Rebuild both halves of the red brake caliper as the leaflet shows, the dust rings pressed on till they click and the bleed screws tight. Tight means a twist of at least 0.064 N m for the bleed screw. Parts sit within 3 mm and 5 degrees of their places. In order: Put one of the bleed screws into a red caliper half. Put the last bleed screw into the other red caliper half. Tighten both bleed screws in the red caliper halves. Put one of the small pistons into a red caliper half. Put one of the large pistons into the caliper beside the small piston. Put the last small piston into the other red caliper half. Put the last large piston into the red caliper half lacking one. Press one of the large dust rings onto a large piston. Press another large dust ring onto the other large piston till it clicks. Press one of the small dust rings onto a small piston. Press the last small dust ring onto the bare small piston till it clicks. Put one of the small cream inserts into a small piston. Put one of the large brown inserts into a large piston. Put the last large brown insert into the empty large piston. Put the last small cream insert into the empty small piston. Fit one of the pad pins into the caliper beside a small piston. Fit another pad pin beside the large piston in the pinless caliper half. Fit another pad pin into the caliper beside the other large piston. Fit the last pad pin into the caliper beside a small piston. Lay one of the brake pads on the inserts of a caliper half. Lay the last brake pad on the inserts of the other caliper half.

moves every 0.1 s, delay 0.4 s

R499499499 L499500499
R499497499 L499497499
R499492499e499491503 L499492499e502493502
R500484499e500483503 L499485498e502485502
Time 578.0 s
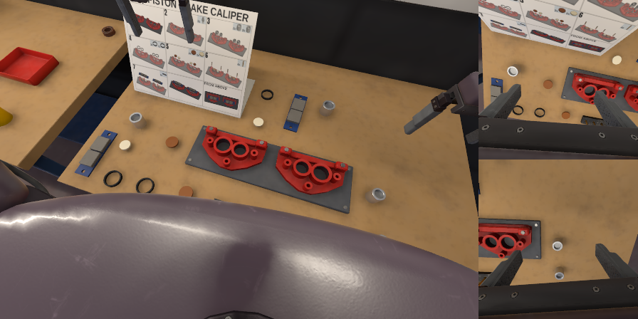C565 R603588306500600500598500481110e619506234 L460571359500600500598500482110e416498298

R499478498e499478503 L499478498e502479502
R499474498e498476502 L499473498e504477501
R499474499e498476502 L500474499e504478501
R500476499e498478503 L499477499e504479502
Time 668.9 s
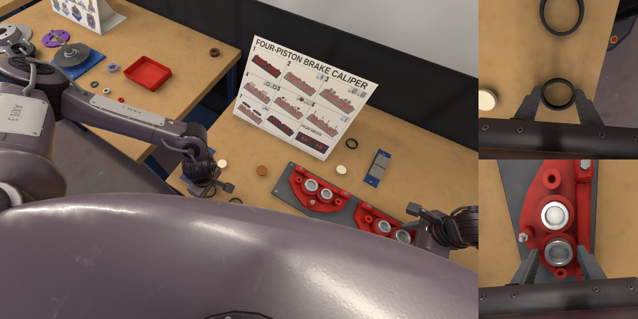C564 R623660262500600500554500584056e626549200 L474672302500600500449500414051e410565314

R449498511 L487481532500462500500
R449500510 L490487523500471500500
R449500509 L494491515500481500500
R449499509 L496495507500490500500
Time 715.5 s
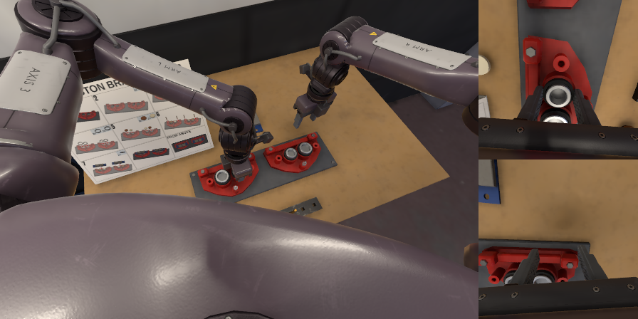C565 R557643353500600500589500546057e594551293 L500651310500600500534500406045e435549323

hold
hold
R500500501 L500496501
R500500505499500500500e489495505 L500489501500501500500
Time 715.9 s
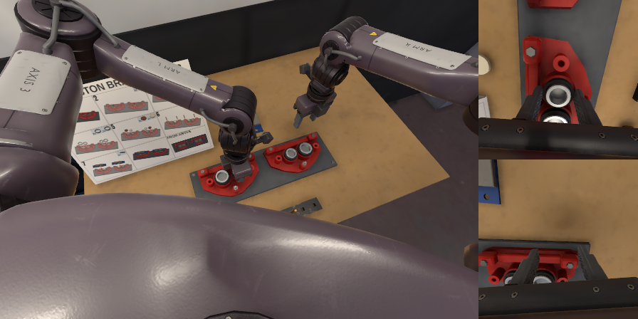C565 R557643353500600500589500546057e594551293 L500651310500600500534500406054e435549323

R501499508e486493507 L500484507500505500503
R502498512e484493509 L500482517500513500500
R502499512500499500500e483494509 L501485529500522500500
R501499509 L502491540500529500500
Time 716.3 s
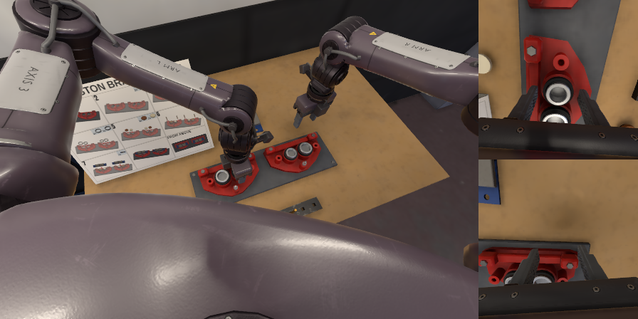C565 R557643354500600500589500546057e594551294 L500650311500600500534500406061e435549324

R500498505 L502497546500533500500
L502499547500535500500e512490501
R501499498 L502498543501532500500e515490501
L501498536501527500500e514491500
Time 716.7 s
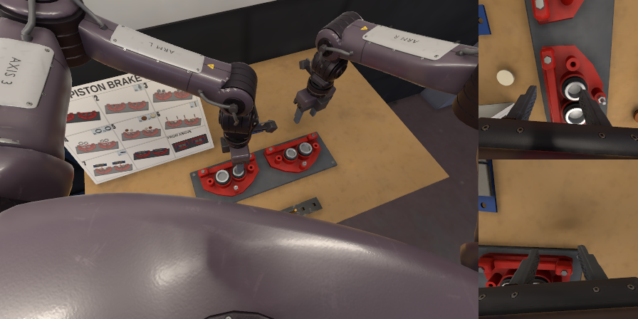C565 R558643359500600499589500546057e589548297 L500644318500600500516500401064e434543323

L501499526501520500500e512495500
L501498517501513500500e509500501
L499499509500507500500e506501501
L499500502
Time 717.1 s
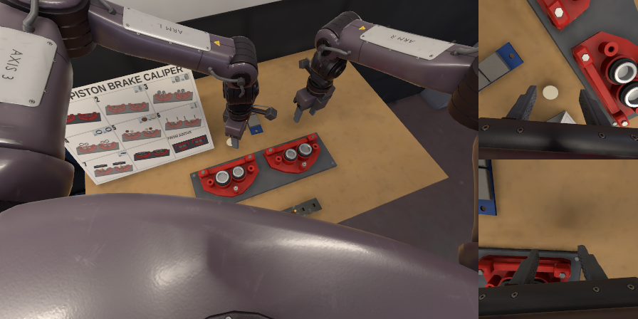C565 R558644360500600499589500546057e587548297 L501644340500600500462500407064e437539323

hold
L500499499501500500500
hold
hold
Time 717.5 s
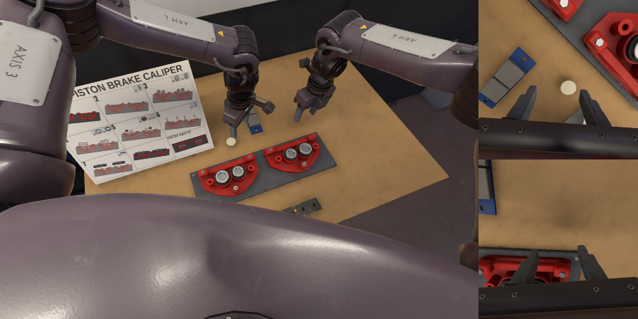C565 R558643360500600499589500546057e588548297 L501643347500600500447500415064e440537323

hold
hold
R499499499
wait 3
B500499502
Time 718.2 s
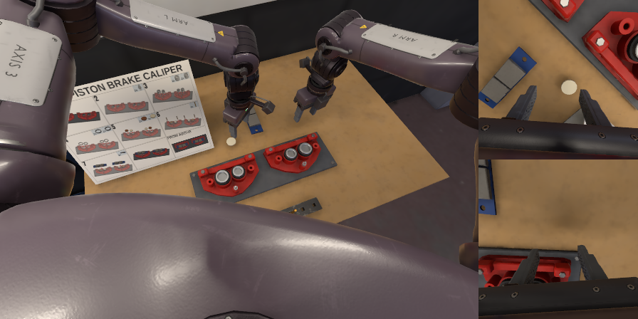C565 R558643360500600499589500546057e588548297 L501643347500600500447500416064e441537323

B498496509
B496491519
B494485530
B492480539
B491476548
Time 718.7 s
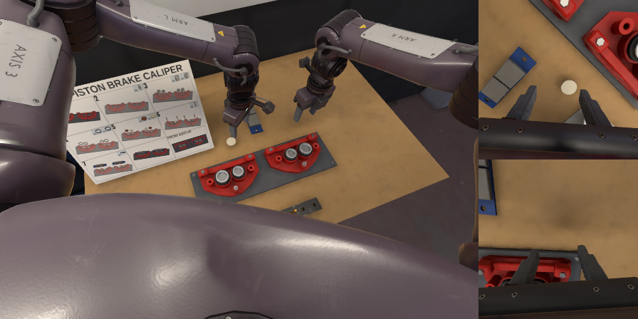C565 R558643360500600499589500546057e587548297 L501643347500600500447500415064e440537323

B490473555
B489469563
B488466568
L500499498 B487464573
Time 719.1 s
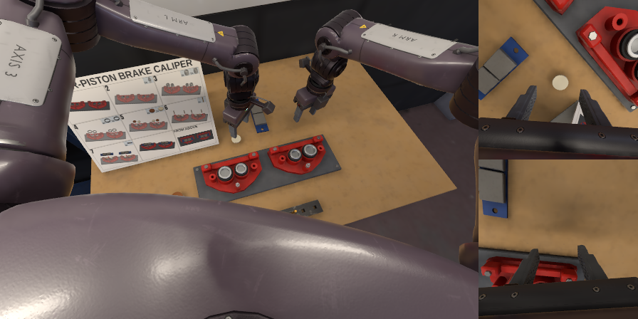C565 R558643360500600499589500546057e588548297 L501643347500600500447500415064e440537321

R500499498 B486462576
B486461579
B487461580
B487461578
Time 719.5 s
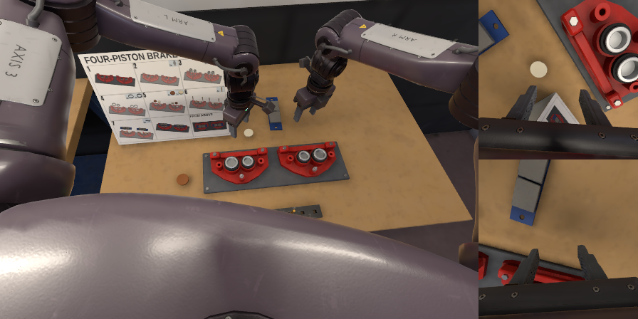C565 R558643360500600499589500546057e588548297 L501643347500600500447500415064e441537323

B487462576
B487464573
B488466569
B489469563
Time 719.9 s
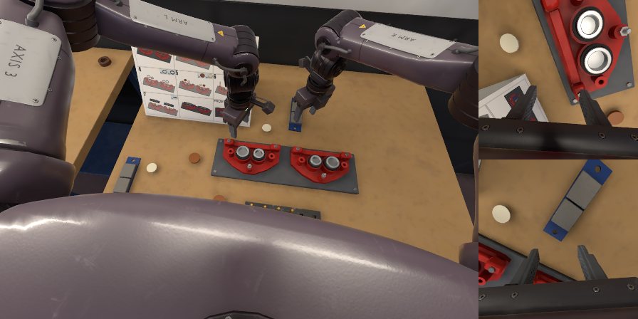C565 R558643360500600499589500546057e587548297 L501643347500600500447500415064e441537324

B490472556
B491476548
B492481540
B494486531
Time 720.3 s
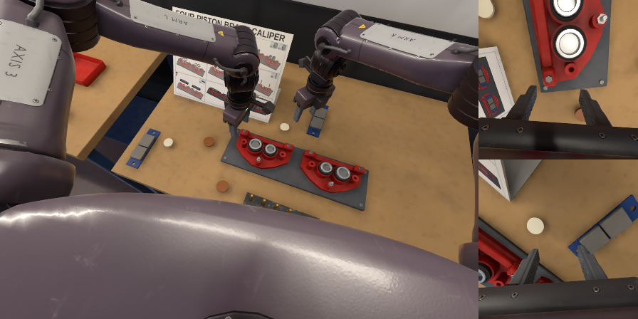C565 R558643360500600499589500546057e587548297 L501643347500600500447500415064e440537323

B496490521
B498495510
hold
hold
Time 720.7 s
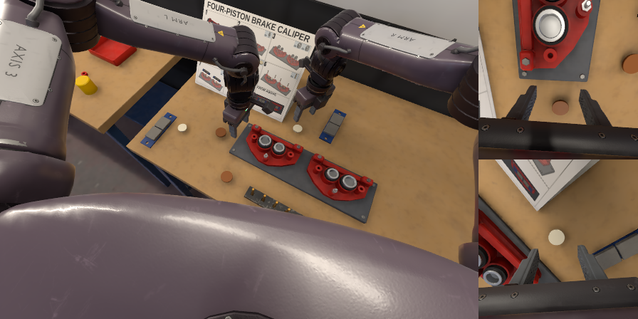C565 R557643360500600499589500546057e587548297 L501643347500600500447500415064e440537324

R500505498 L495502502 B500500500
R502512497501500500500 L490506505
R504520496 L485510509
R505526496500501500500 L482513513500501500500
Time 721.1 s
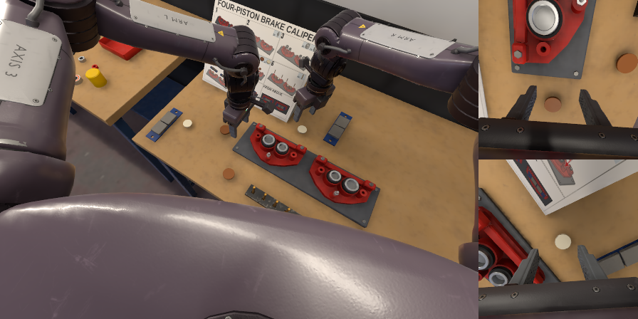C565 R558643360500600499589500546057e587548297 L501643347500600500447500415064e440537323

R505527496 L478519516
R504525496 L477523517
R503519496501501500500 L482524512
R502512497501501500468 L490522506
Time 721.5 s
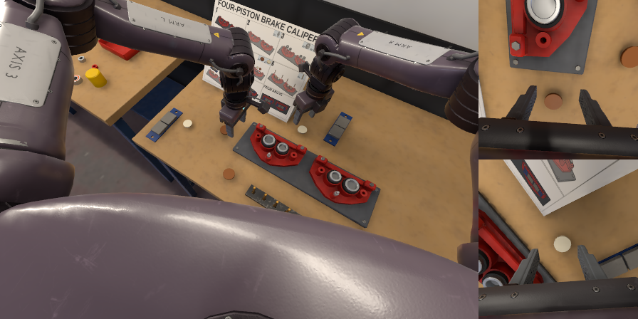C565 R558647360500600500589500546057e588551297 L499645349500600500446500416064e439538323

R502506497 L495517502500501500500
R501502498 L498512500500501500468
L499506500
L499502500
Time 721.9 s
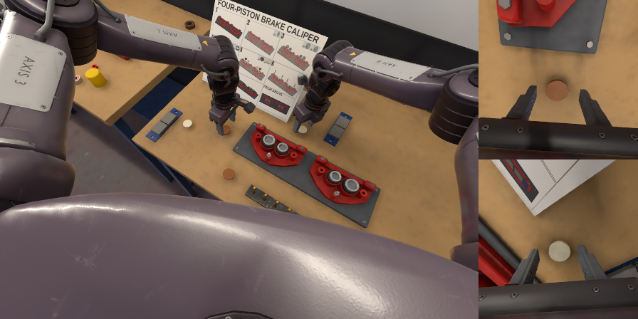C565 R561659358500600500589500545057e587557296 L489655356500600500446500416064e436543323

hold
hold
hold
hold
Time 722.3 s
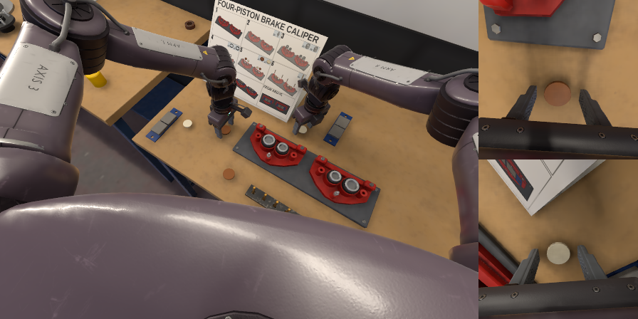C565 R561661358500600500589500545051e587558296 L488661358500600500445500417064e437547324

R500500498500500500491
hold
L500499499500500500492
hold
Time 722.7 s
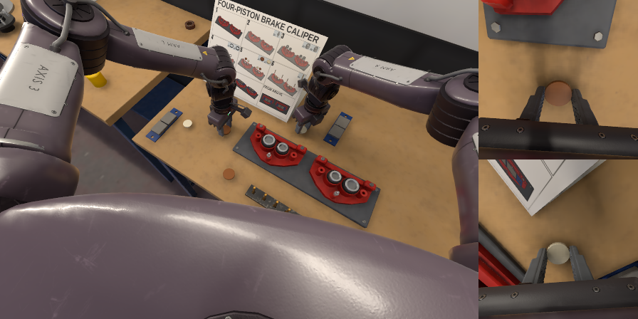C565 R561661358500600500589500545033e587558296 L488661358500600500445500416040e437547324

hold
R501493495500499500500 L502494497
R502486492500498500500 L506486496
R504477488500497500500 L510477494e506486500
R505472482500496500500 L515472491
R508475472500493500500e525481486 L524474487
R511481462499489500500e529482482 L533478483e512497502
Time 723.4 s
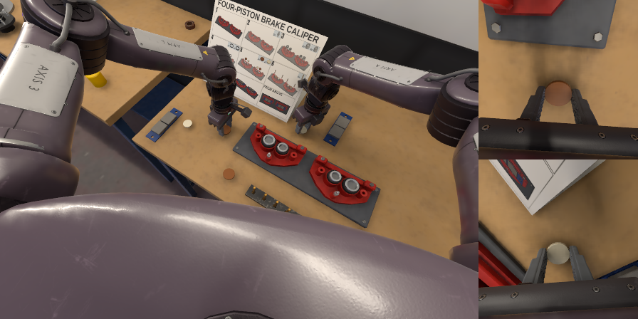C565 R561661358500600500589500545033e588557296 L488661358500600500445500416039e437547324

R513486457499488500500 L538482481e526496501
R514489455500487500500 L540486480e533494500
R514491454500487500500 L542489480
R513492455499487500500 L540492480
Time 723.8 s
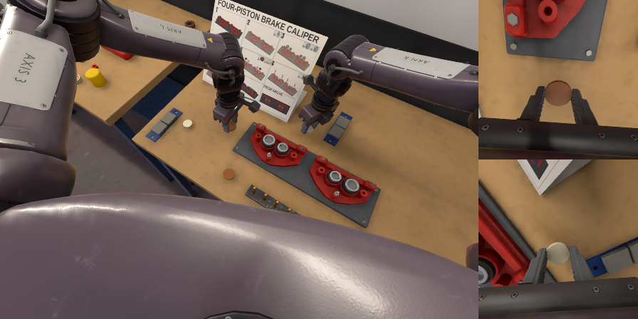C565 R563650350500600501586499552033e598550291 L495650354500600500445500416039e439541323

R512493455499487500500 L534497483
R512494456499488500500 L526500486
R510497461499489500500e517497473 L518501490
R508500469500491500500e512497478 L510501494
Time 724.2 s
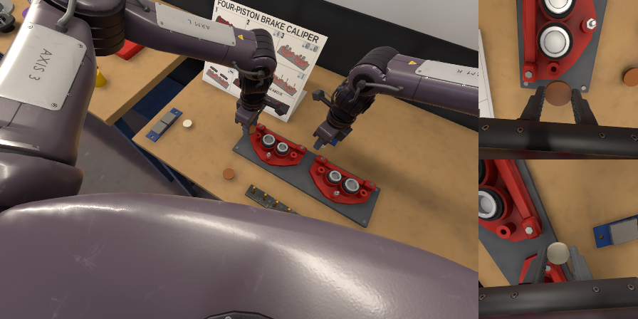C565 R569645331500600501574499567033e612545279 L512644346500600500445500416039e450539324

R504501479500494500500 L503500497
R502500487500496500500
hold
hold
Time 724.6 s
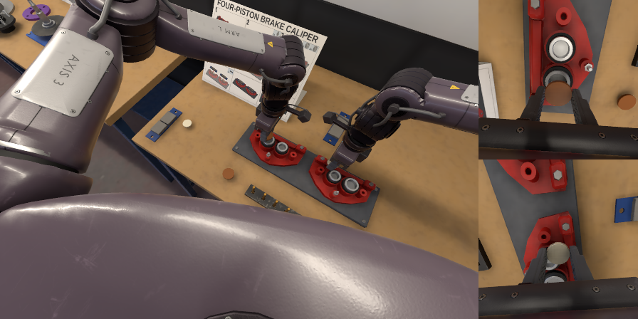C565 R575643313500600500560500580033e622543265 L525643341499600500445499416039e460541323

R499499499
hold
R499500499 L499500498
R498502499 L499502498
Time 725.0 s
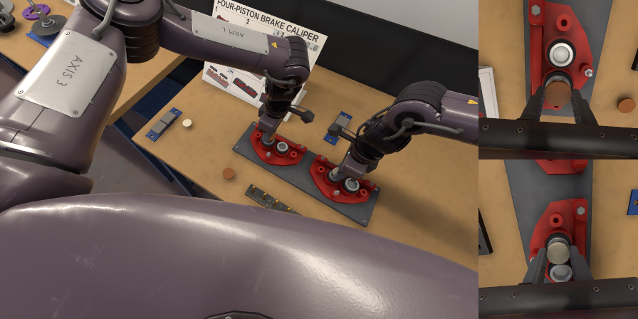C565 R576643307500600500555500584033e625543260 L526643340500600500445500416039e461541323

R498505499 L499505498
R499506499 L499506499
R499505500 L499505499
R499504500500500499500 L499505499
R499504499 L499505499
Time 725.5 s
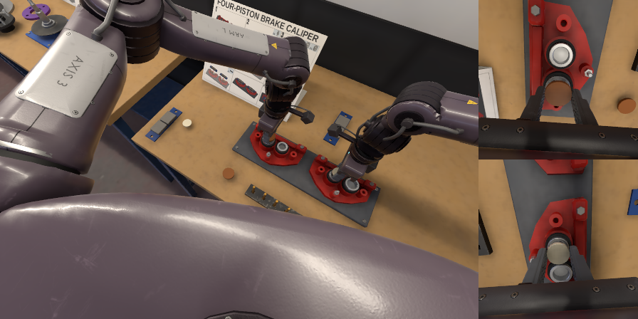C565 R576643307500600500555500584033e625543260 L526643340500600500445500416039e461541323

R499504499 L499504499
R499503499 L499502499
hold
hold
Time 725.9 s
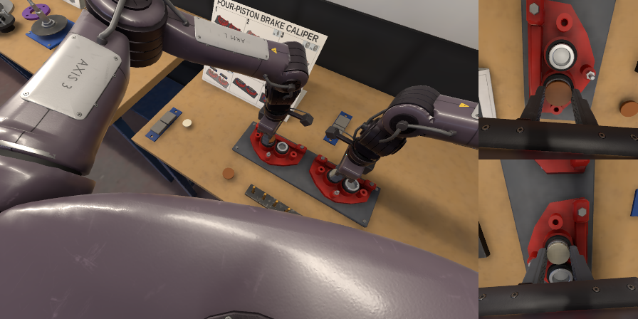C565 R576646307500600500555500584033e624544261 L526646340500600500445500416039e462543323

R499501499500501500516 L499501499500499500516
hold
hold
hold
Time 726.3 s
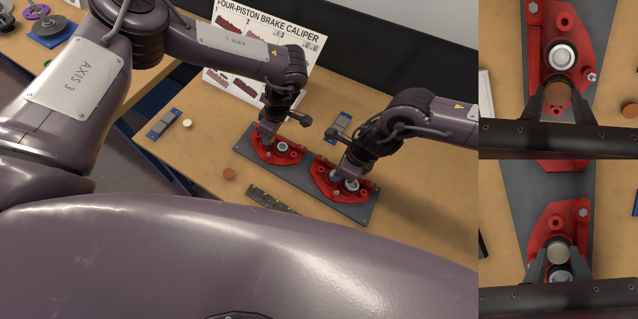C565 R577647307501600500555499584033e624545262 L526647340500600500445500416039e463544323

hold
hold
R497495499 L497495499
R495488499 L495488499e498491500
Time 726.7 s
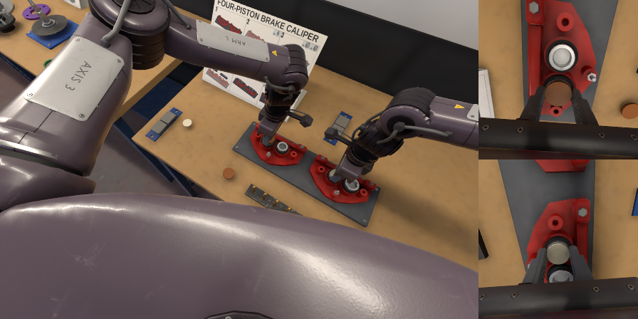C565 R577647307501600500556500583040e624544262 L526648340500600500446500416047e463544323

R487485499500500500514 L489485502
R475485500 L478485506500500499505
R463489502 L466490510
R453494504 L458497513500500500500
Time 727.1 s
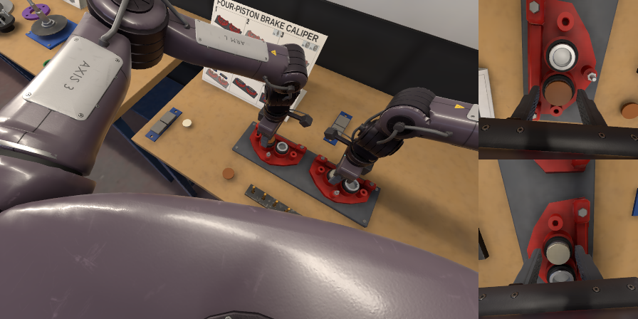C565 R576647307500600500556500583049e624544262 L526647340500600500446500416055e462543323

R448499503 L453502514
R448500502e468502538 L453504514500500500497e468495499
R449500502e464501537 L454504513
R449499502e462502534 L455504513
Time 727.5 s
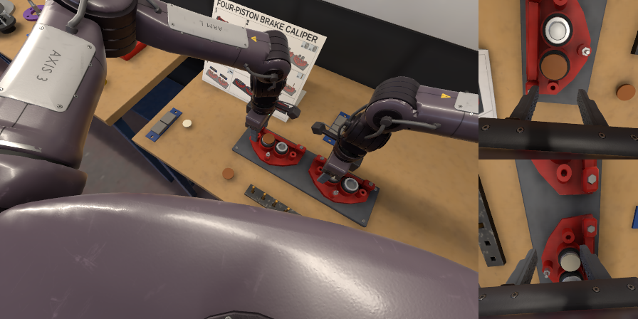C565 R564642308500600500556500583063e620543268 L515642344501600500446500416060e453539324

R448500502 L454504514
R448500502 L453505514
R448500503e453499525 L453504514
R449502503e451494521 L454504514e475505493
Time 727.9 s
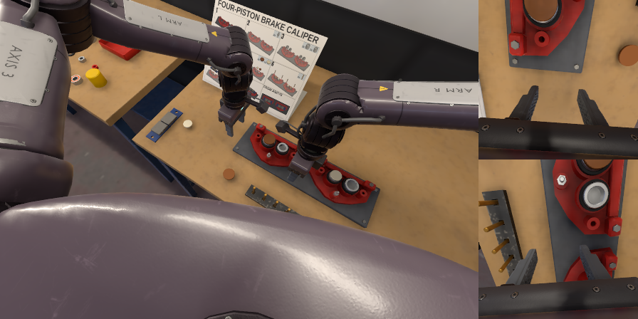C565 R545642309501600500556500583063e607544284 L498644349500600500446500416058e438537323

R450506502e452501517 L455505514e472510491
R452511501e453510513 L454505513e475512491
R456512502e458512509 L459503513e479512492
R464511502e463511505 L467503510
